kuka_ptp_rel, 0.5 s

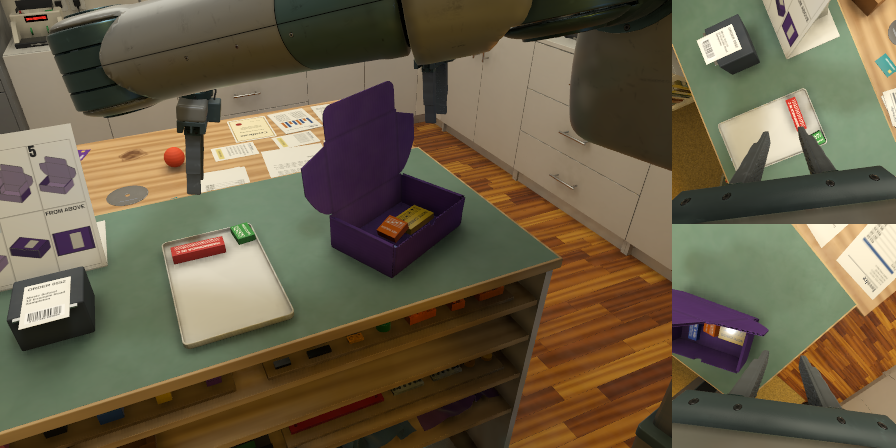R joints 68 30 -75 82 -106 95 -156, 674 -191 200, -10 -3 -99, 44 -90 -2, 56. L joints 73 46 -84 84 -110 85 -76, 696 390 199, 4 16 -99, 91 -42 -3, 51. Torso joints 933. Base. Camera -184 626 662, 71 -44 -55, -54 -84 -3

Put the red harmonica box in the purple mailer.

R: PTP_REL {A1 -0.01, A2 0.03, A3 0.00, A4 0.06, A5 0.00, A6 0.00, A7 0.03}
L: PTP_REL {A1 -6.50, A2 -9.35, A3 -0.99, A4 -20.50, A5 -3.34, A6 -9.40, A7 2.12}
